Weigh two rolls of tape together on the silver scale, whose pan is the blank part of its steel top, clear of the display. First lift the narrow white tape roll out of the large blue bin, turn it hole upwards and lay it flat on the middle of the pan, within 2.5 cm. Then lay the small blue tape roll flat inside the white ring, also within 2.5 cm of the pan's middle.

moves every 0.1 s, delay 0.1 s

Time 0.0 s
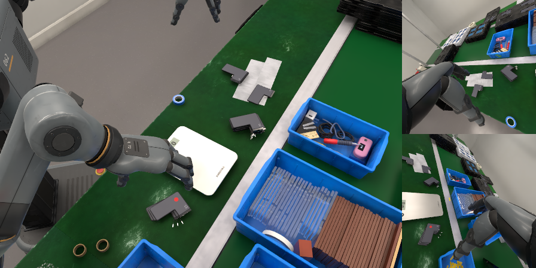C553 R480626327500600499597500523096t517487622i529606624m506607625r482607621e400642292 L498623449499600501402500479096t517513622i529394623m506393625r482393621e418598510

hold
Rm500498500
Rm500481499r501490501
Rm500456486r504458495
Ri500499500m500445464r505437468
Rm500458457r504449448
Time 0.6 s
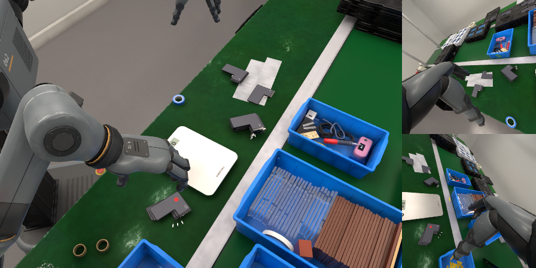C553 R480626327500600499597500523080t517487622i529605624m506562610r486563614e400642291 L498623449499600501402500479096t517513622i529394623m506393625r482393621e418598510

Rm500482469r501477454
hold
Rm500499494r500500492
Ri500499501m500499496
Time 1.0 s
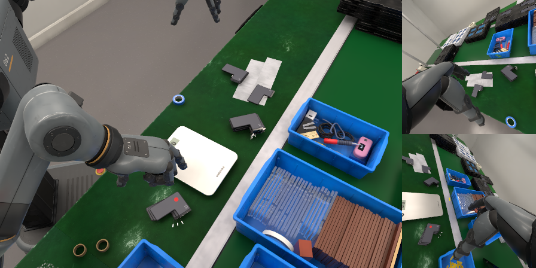C553 R480626327500600499597500523071t517487622i529605624m506544578r487540568e400642292 L498623449499600501402500479096t517513622i529394623m506393625r482393621e418598510

R506502500498502500500t500506502i499489502
R515506500496504500500t500511502i498484502m500500498
R526510502493507500500t500512501i499487500
R537514502490511500500t500511500i499491499
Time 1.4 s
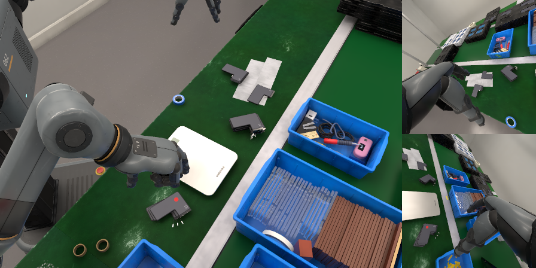C553 R486629327500600493599501517053t517497624i527590625m506544575r487540567e402637291 L498623449500600501402500479096t517513622i529394623m506393625r482393621e418598510

R542516502489512500500t500510500i499490500
R541516503489511500500t500512500i499488500
R540515501489511500500t500512500i499488500e528471508
R539515500489511499500t500510500i500493500e537500516
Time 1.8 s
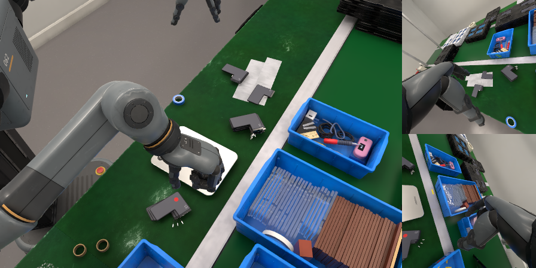C553 R504636327495597476600505498033t517511624i526577625m506544575r487540567e411620292 L498623449500600501402500479096t517513622i529394623m506393625r482393621e418599510

R542516501489512499500t500509500i500495500e545512523
R545517502489512499500t500508500i500496500
R545518502488512499500t500501500i499493499
R544521503487512500500t501515497i498480495m500500497r500500498
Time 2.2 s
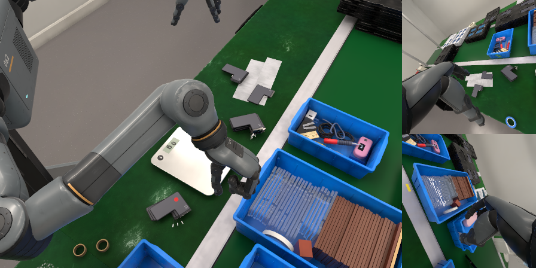C553 R523643326489592462598503479021t517520624i526570625m506544575r487540567e431626304 L498623449499600501402500479096t517513622i529394623m506393625r482393621e418598510

R542525504487512500500t500501500i500499500m500500501r500500501
R540531504488511499500t499500500i501506501m500500501r500500501
R536537503489510499500t499495501r500500501
R529542502489510499500
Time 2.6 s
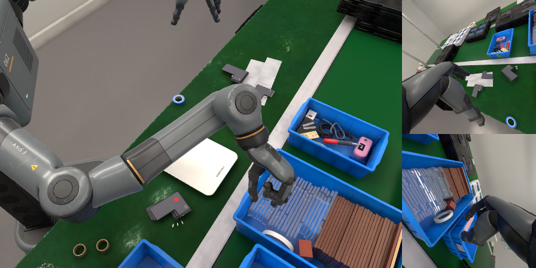C553 R540656326480584449592499462018t517522624i526569625m506544575r487540567e446631323 L498623449499600501402500479096t517513622i529394623m506393625r482393621e418598510

R523542502491508499500
R516532503493505500500
R509519502496503499500
R503509501498501499500
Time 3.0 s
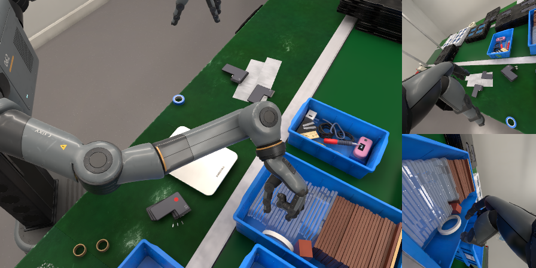C553 R548670327475578443588494453019t517521624i526571625m506544575r487540567e452635337 L499623449499600501402500479096t517513622i529394623m506393625r482393621e418598510

R500503501
hold
hold
hold
R500499500t502503500i500499500m500498500r500498500
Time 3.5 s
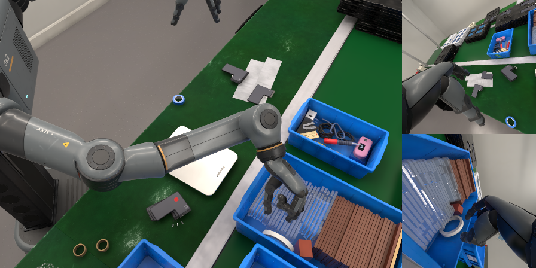C553 R548671327475578442588494453019t517521624i526571625m506544575r487540567e452635337 L498623449499600501402500479096t517513622i529394623m506393625r482393621e418598510

Rt509503500i500497500m500498492r500498493
Rr500498493
Rm500498492r500499494
Rm500498496
hold
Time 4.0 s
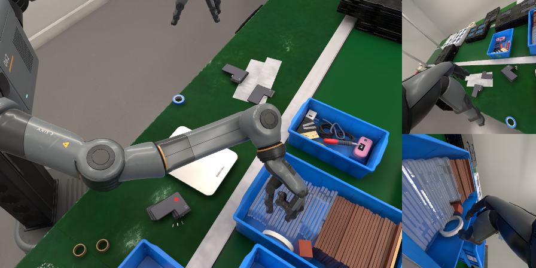C553 R548670327475578442588494453014t525524624i525568625m506541566r487538560e452635337 L498623449499600501402500479096t517513622i529394623m506393625r482393621e418598510

hold
hold
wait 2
R498508500
R496517499
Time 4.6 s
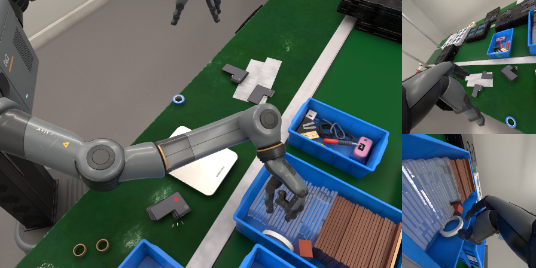C553 R548671327475578442588494453013t525524624i525568625m506540565r487538559e452636337 L498623449499600501402500479096t517513622i529394623m506393625r482393621e418598510

R494523498
R493525496500501500500
R492521494
R492516492
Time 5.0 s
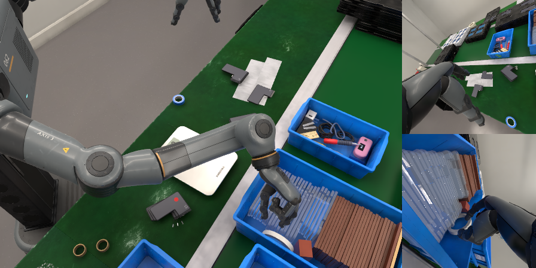C553 R545681326474578442588494453013t525524624i525568625m506540565r487538559e450640335 L498623449499600501402500479096t517513622i529394623m506393625r482393621e418598510

R492511490
R493508490
R495505492
R497504496
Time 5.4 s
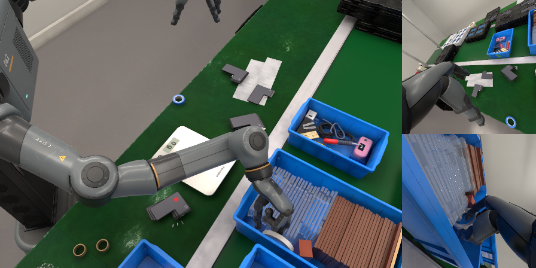C553 R542685321475578442588494453013t525524624i525568625m506540565r487538559e447642330 L498623449499600501402500479096t517513622i529394623m506393625r482393621e418598510

R499502499
hold
Rm500501499
hold
Rt500507500i500496500
Rt499508501
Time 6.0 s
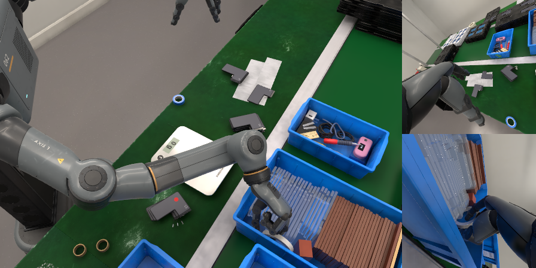C553 R541686321475578442588494453013t525524624i525568625m506541564r487538559e447643330 L498623449499600501402500479096t517513622i529394623m506393625r482393621e418598510

Rt499508500i499496500m500499501
Rt500507500i500495500
Ri499495500m500499502
Ri499494499m500499501
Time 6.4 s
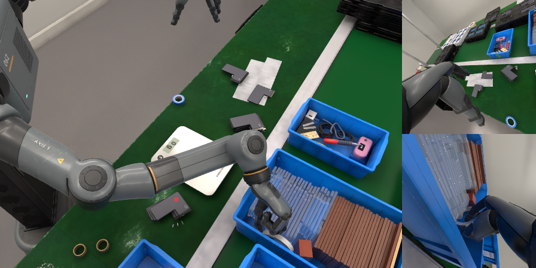C553 R541686321474578442588494453000t525534624i525562625m506540565r487538559e447643330 L498623449499600501402500479096t517513622i529394623m506393625r482393621e418598510

Ri499493498m500501500
Rt500503500i499492498m500501499
Rt500505499m500502498
Rt500507499m500501498
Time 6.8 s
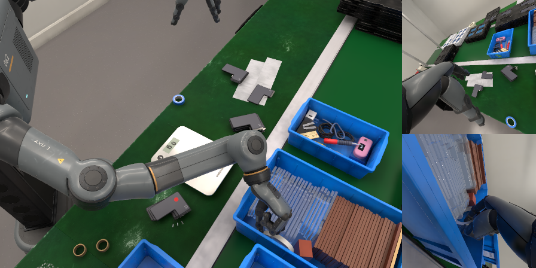C553 R541686321474578442588494453000t525534625i524558625m506540565r487538559e447643330 L498623449499600501402500479096t517513622i529394623m506393625r482393621e418598510

Rt501509498
Rt501509497m500499500
Rt501507498m500498501
R500498500
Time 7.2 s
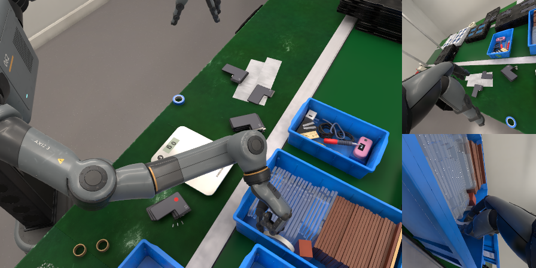C553 R541686321474578442588494453000t525535625i525558625m506541563r487538559e447643330 L498623449499600501402500479096t517513622i529394623m506393625r482393621e418598510

R500492500501500500500
R500483500502499500500
R501471501503499499500
R501461501503498499500
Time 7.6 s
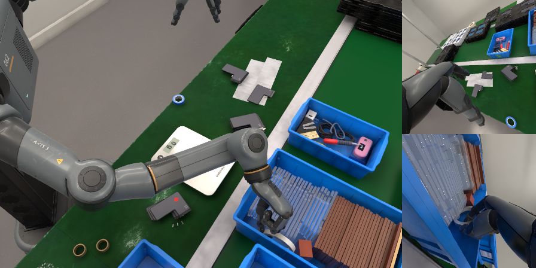C553 R541681321475579444588495453000t525535625i525558625m506539564r487538559e447640328 L498623449499600501402500479096t517513622i529394623m506393625r482393621e418598510

R500456502504498500500
R499457504506498500500e501481492
R494463508510496500500
R488473513513493499500
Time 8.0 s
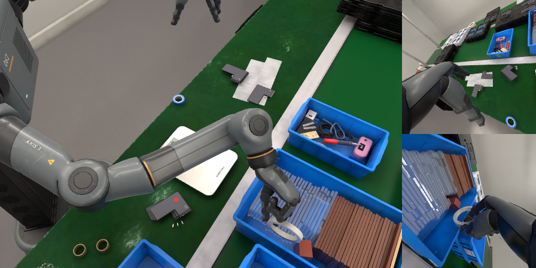C553 R542663323478583450590497456000t525535625i525558625m506539564r487538559e446633323 L498623449499600501402500479096t517513622i529394623m506393625r482393621e418598510

R483486515516492499500
R480498516517492499500
R480503517517492499500
R480504518517493500500
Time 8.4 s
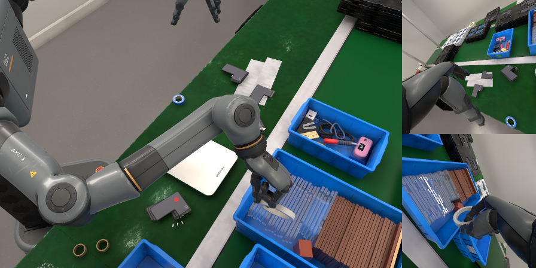C553 R534658330485594468595505468000t525535625i525558625m506539564r487538559e438635313 L498623449499600501402500480096t517513622i529394623m506393625r482393621e418598510

R480504518517493500500
R479504518517492499500
R479505518517492499500
R480505518517492499500
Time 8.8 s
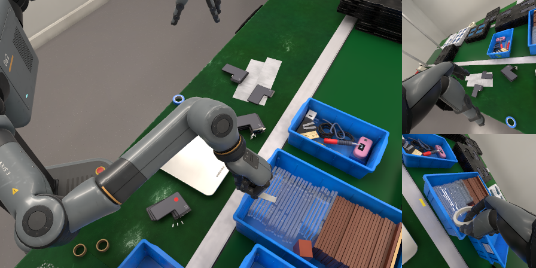C553 R525660339489599491598509482000t525535625i525558625m506539564r487538559e429639306 L498623449499600501402500479096t517513622i529394623m506393625r482393621e418598510

R481505518518492499500
R481505517517492500500
R480505517517492500500e479512491
R480505517518492499500
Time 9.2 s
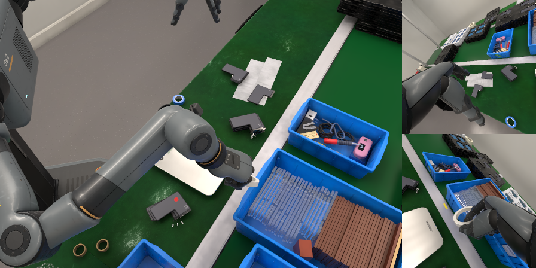C553 R517662348490598515599511497000t525535625i525558625m506539564r487538559e420644301 L498623449499600501402500479096t517513622i529394623m506393625r482393621e418598510

R481506517517492499500
R481508517517492499500
R481513519517492499500
R481518519517492500500
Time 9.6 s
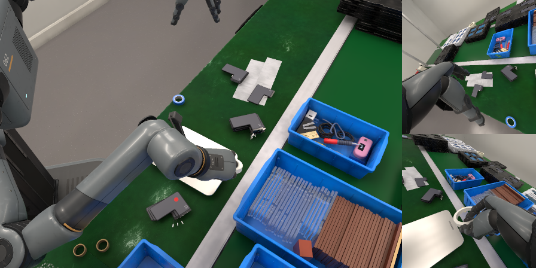C553 R508665356488592539599508512000t525535625i525558625m506539564r487538559e411653301 L498623449499600501402500479096t517513622i529394623m506393625r482393621e418598510

R481525519517492500500
R481532520517492499500
R481538521517492499500
R482539520516492499500
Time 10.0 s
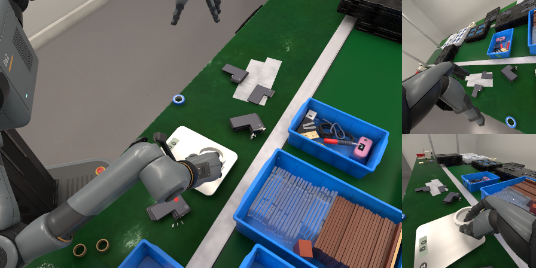C553 R499676366483579559597502525000t525535625i525558625m506539564r487538559e400665305 L498623449499600501402500479096t517513622i529394623m506393625r482393621e418598510

R488527513511495499500
R494513506505498500500
R498504502
hold
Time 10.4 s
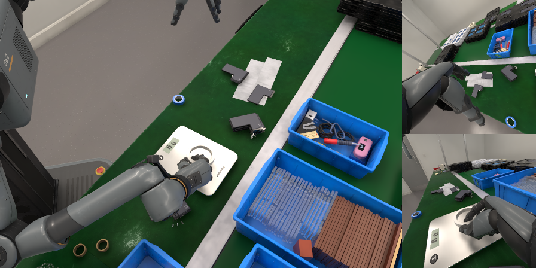C553 R495686371480571568595497531000t525535625i525558625m506539564r487538559e396670308 L498623449499600501402500479096t517513622i529394623m506393625r482393621e418598510

R500500500
hold
R500501500
R499506502500500499500
R498512503501500498500
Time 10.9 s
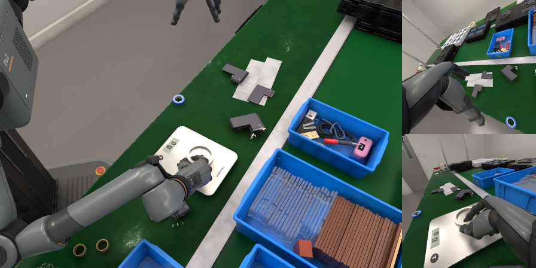C553 R495687371480571568595497531000t525535625i525558625m506539564r487538559e396671308 L498623449499600501402500479096t517513622i529394623m506393625r482393621e418598510

R498515503
R498513502500500499500
R499509501
R500506500
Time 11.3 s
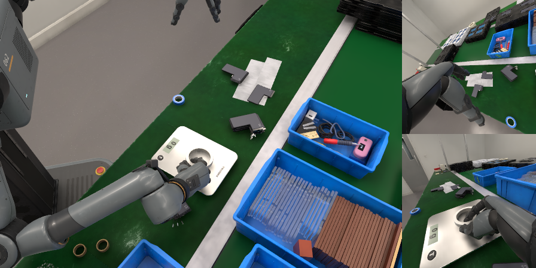C553 R494692372481571568595495532000t525535625i525558625m506539564r487538559e394672310 L498623449499600501402500479096t517513622i529394623m506393625r482393621e418598510

hold
hold
Rt500492500i500504500m500501500
Rt501493499
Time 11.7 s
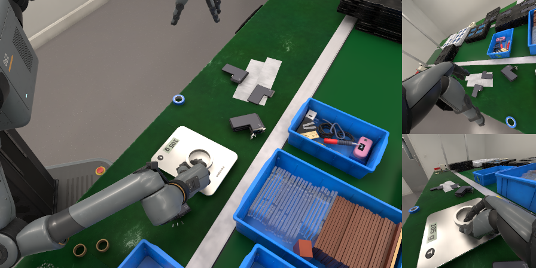C553 R494693372481571568595495532000t525535625i525558625m506539564r487538559e394673310 L498623449499600501402500479096t517513622i529394623m506393625r482393621e418598510

Ri500504500
Rt500493499i500504500
Rt499498500i500504500
Rt499501500
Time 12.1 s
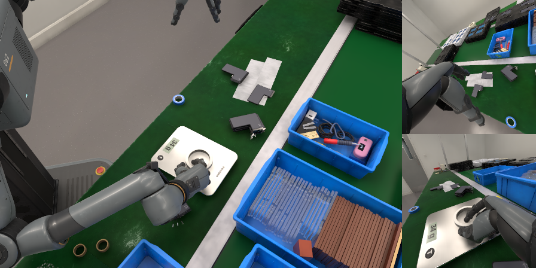C553 R494694372481571568595495532009t526527624i525563625m506540564r487538559e394673310 L498623449499600501402500479096t517513622i529394623m506393625r482393621e418598510

hold
Rt500504501
hold
Rt500501500
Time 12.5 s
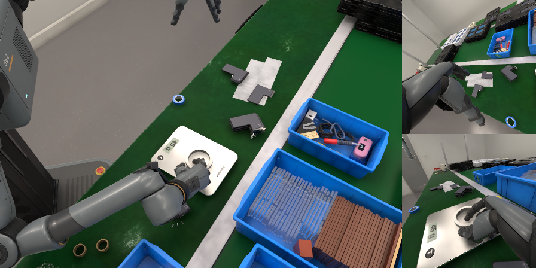C553 R494693372481571568595495532007t525529624i525566625m506540564r487538559e394673310 L498623449499600501402500479096t517513622i529394623m506393625r482393621e418598510

Rt500501500
Rt499500499
R500499500t500499500
R499494500499500500500t499499500
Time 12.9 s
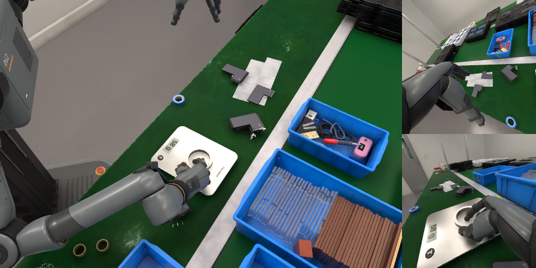C553 R494693372481571568595495532006t525530624i525566625m506540564r487538559e394673310 L498623449499600501402500479096t517513622i529394623m506393625r482393621e418598510

R499486501497501499500t500499500
R498475506494503499500
R496469514491504499500
R493477529488505499500
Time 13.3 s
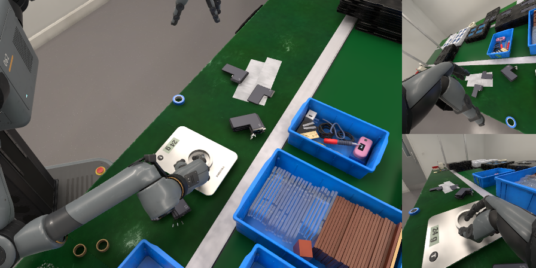C553 R493686374484575564596496529007t525529624i525566625m506540564r487538559e395669307 L498623449499600501402500479096t517513622i529394623m506393625r482393621e418598510

R491487543485507499500
R489492549484508499500
R489494550484508499500
R489495550485507499500
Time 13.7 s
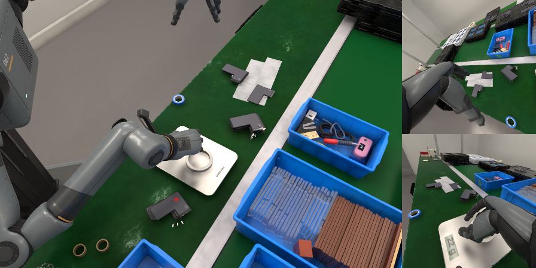C553 R489680392490588546598500519007t525529624i525566625m506540564r487538559e406669311 L498623449499600501402500479096t517513622i529394623m506393625r482393621e418598510

R489496550485507499500
R489500550484507498500
R489503551484507498500
R489507552486507499500
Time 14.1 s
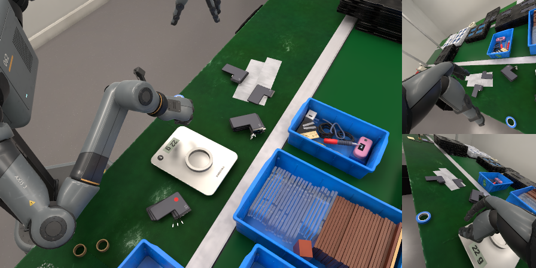C553 R485680413497597525600501508007t525529624i525566625m506540564r487538559e425670328 L498623449499600501402500479096t517513622i529394623m506393625r482393621e418598510

R489511551487506499500
R489514551488505499500
R489515548489505499500
R492511534492504499500
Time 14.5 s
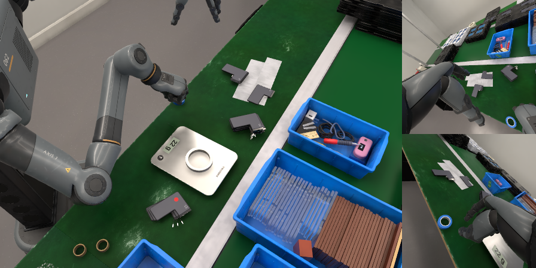C553 R480685435500600505600500498007t525529624i525566625m506540564r487538559e436669353 L498623449499600501402500479096t517513622i529394623m506393625r482393621e418598510

R496506518496502500500
R498503507
hold
hold
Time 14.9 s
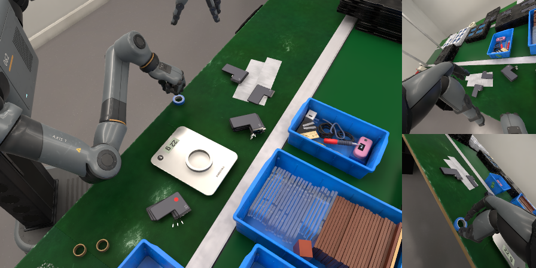C553 R478688442500600499600500495007t525529624i525566625m506540564r487538559e437669359 L498623449499600501402500479096t517513622i529394623m506393625r482393621e418598510

hold
hold
R501506499t492501500i500499500m500503511r500503507
R501512498t492505499i499495499m500503509r500503506
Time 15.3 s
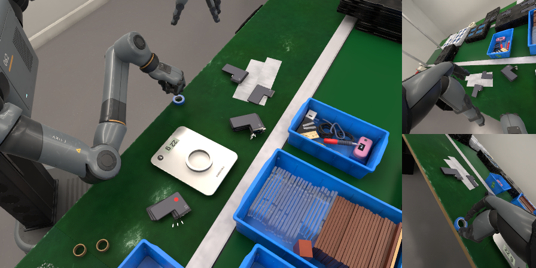C553 R478689442500600500600500495007t523529624i525566625m506541567r487538561e436669359 L498623449499600501402500479096t517513622i529394623m506393625r482393621e418598510

R500513498t494501500i500499500m500503508r500502506
R500512499t498499500i500499500
R500510500
R500509500
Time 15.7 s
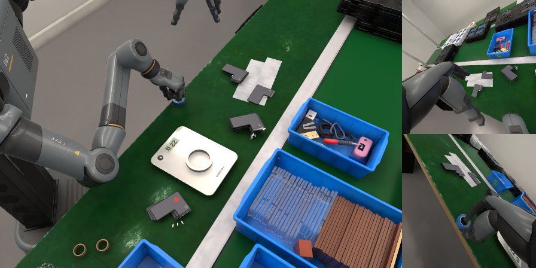C553 R478694442500600500600500495007t517530624i525563625m506544574r487540567e435671357 L498623449499600501402500479096t517513622i529394623m506393625r482393621e418598510

R500507500
R500505500
R500503500
Re503497499
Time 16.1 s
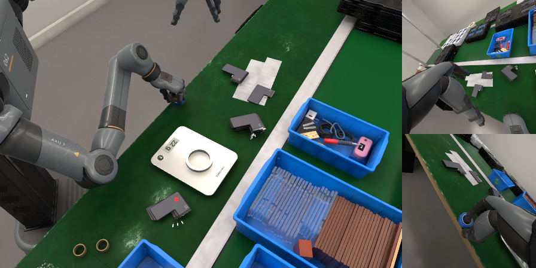C553 R479697442500600500600500495007t517530624i525563625m506544574r487540567e434671357 L498623449499600501402500479096t517513622i529394623m506393625r482393621e418598510

hold
hold
Rt500503500i500498501
Rt500506500i500496501
Ri500495500
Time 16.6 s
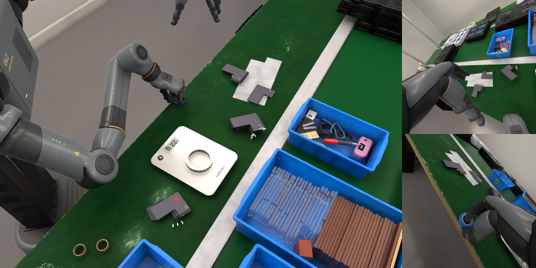C553 R479697442500600500600500495006t517531624i525563625m506544574r487540567e435670356 L498623449499600501402500479096t517513622i529394623m506393625r482393621e418598510

Rt499505500i499492499
Rt499505500i499491499
Rt500505500
Ri499492499
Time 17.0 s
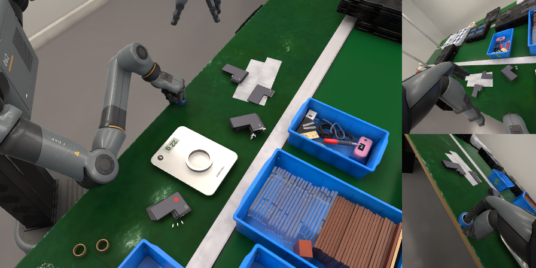C553 R479696442501600500600499495000t516537624i524558626m506544574r487540567e435670356 L498623449499600501402500479096t517513622i529394623m506393625r482393621e418598510

Rt501504498i500493497
R499502500t501508497i499489496m500500498r500500497
Rt502511495i499487494m500500497
Rt502511496i499488495m500500497r500500497
